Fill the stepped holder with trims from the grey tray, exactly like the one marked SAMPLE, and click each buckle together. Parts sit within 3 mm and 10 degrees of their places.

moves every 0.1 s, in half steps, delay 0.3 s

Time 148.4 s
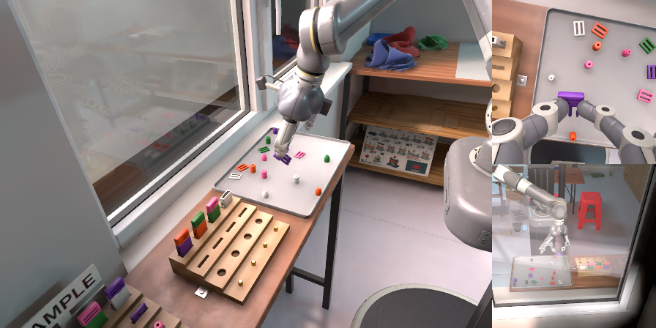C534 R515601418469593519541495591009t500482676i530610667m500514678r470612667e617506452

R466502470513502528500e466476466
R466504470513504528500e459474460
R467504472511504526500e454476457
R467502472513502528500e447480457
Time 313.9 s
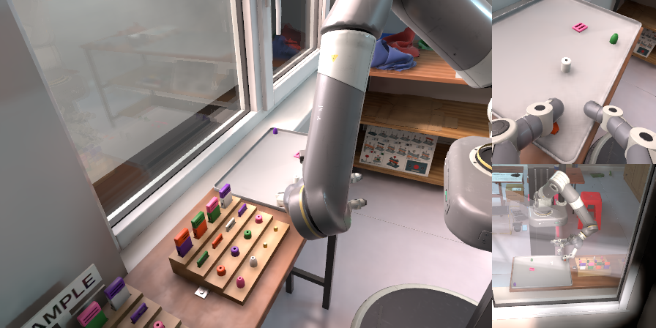C534 R527628404505557582600493499023t500476676i530623659m500522678r470625657e555507396

R498496494498478504500e515490511
R498500494498476504500e512492506
R497500492498476504500e512490506
R497500492497476502500
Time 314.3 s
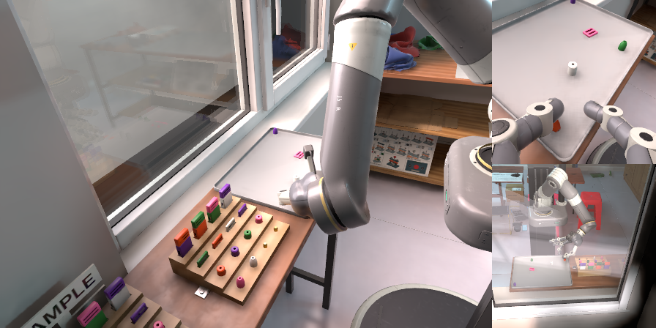C534 R527626403492559581599495513023t500476676i530623659m500522678r470625657e558504398

R498500494498476501500
R498500494498476504500
R498502494498478504500
R499502496498480504500
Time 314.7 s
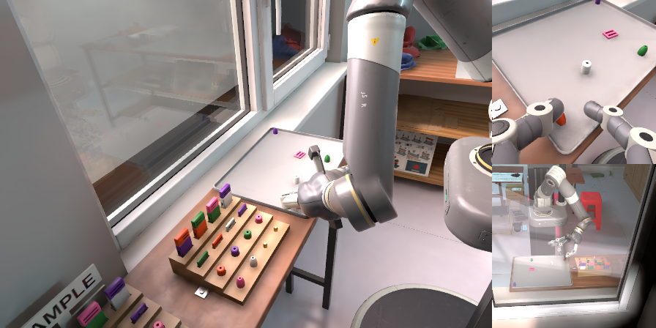C534 R526626401476559577595497532023t500476676i530623659m500522678r470625657e561502399

R498502497498484501500e505498514
R498500497498490501500
R499500498500494500500
R502500499500498500500
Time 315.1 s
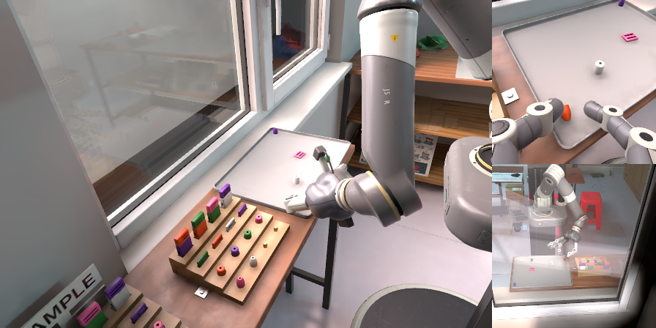C534 R525626400463560571589500546023t500476676i530623659m500522678r470625657e563500401

R500500500
hold
hold
hold
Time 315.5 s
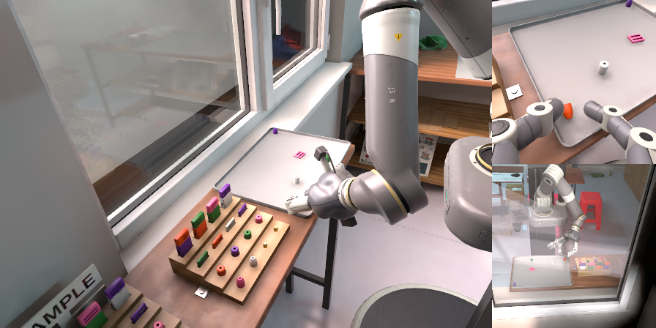C534 R525626400461560570588500548023t500476676i530623659m500522678r470625657e563500401

R500502500
R499506498
R500510497
R500512497
R500512500
R501512502
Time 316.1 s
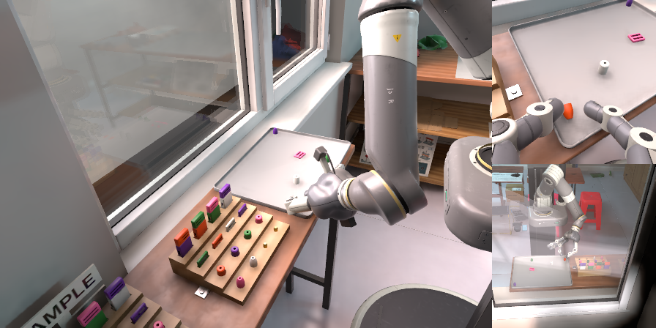C534 R525627400461560570588500548023t500476676i530623659m500522678r470625657e562501401

R502508503
R503502505
R505502507
R502502506500502500500
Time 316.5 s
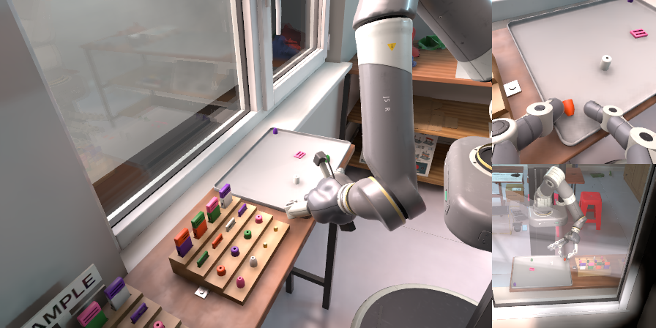C534 R525630400461560570588500548023t500476676i530623659m500522678r470625657e560503401

R502502506500504500500
R503502505498504501500
R503504505498504501500
R502504503500504500500
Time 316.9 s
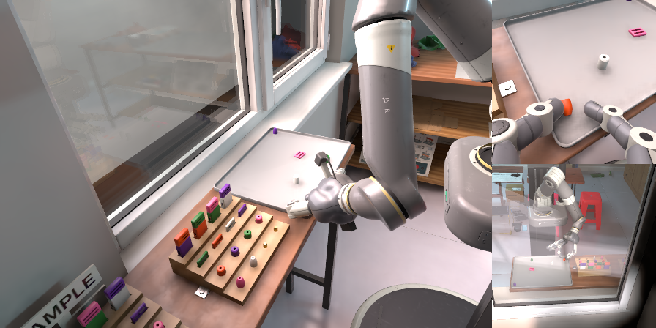C534 R526630401462560571588500547023t500476676i530623659m500522678r470625657e560503401

R502504503500504500500e493506505
R503502505498504501500e496506505
R503502505498504501500e500502503
R502500503e500502500
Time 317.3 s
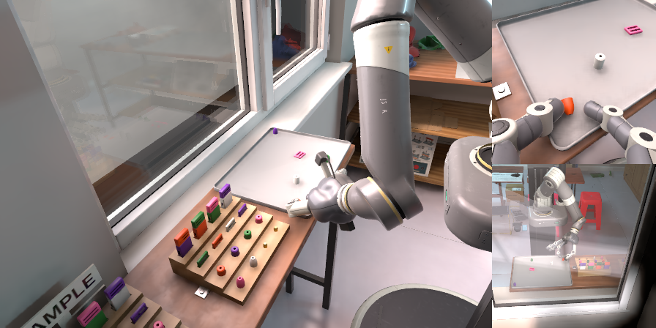C534 R526631402464560572590501544023t500476676i530623659m500522678r470625657e559504401

R501500502500502500500e500502500
hold
hold
Rt500501500i500502498m500499500
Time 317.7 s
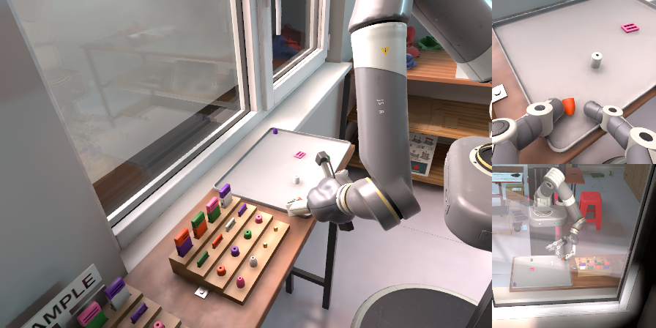C534 R527631403465560572591502542023t500476676i530623659m500522678r470625657e559504402

R500500500500498500500t500502499i500501499m500497499
R498500501500494500500i500499500r500498502
R497500502500492500500r500497502
R495500503502492499500t500501500i500500499r500497503
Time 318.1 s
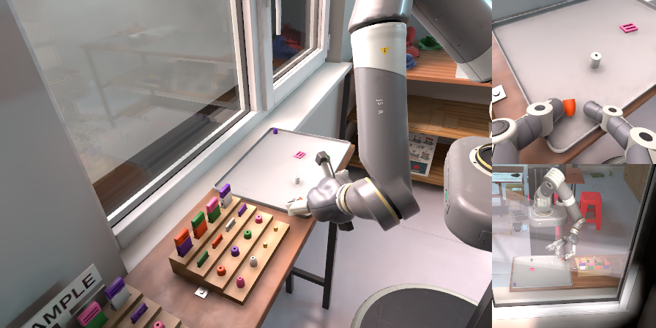C534 R527631403465560572590502543021t500477676i530622660m500520678r470625657e559504402

R496500501502494499500i500502498r500498502
Rt500500501i500507494m500499500r500502498
R500500500i500506495r500500499
R500502500i500505496m500499500r500499500
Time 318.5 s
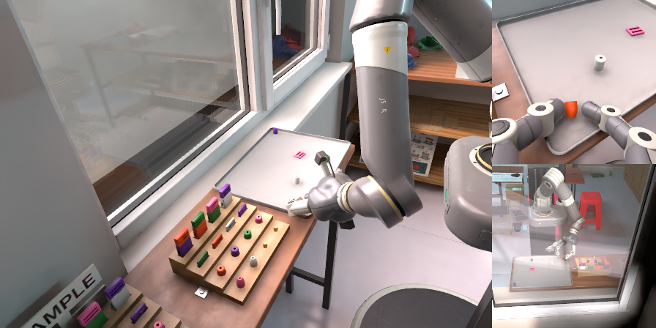C534 R526632403462560571588501547018t500478675i530616664m500519677r470622660e559504403

Ri500505496m500501501r500505496
R500500500i500505496r500509492
Rr500509492
Rm500501500r500504496
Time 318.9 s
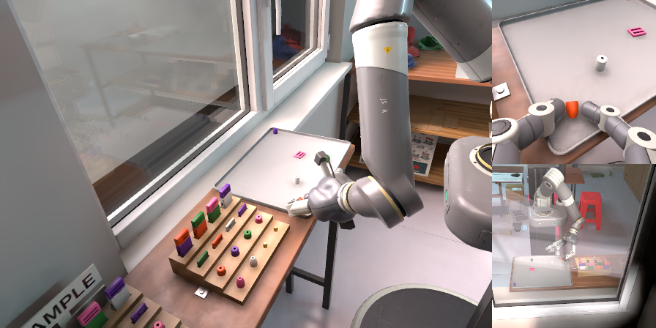C534 R526632403461560570588501547017t500478676i530621661m500519678r470618663e559504403

hold
Rr500501499
hold
Rt500504500m500496500r500503497
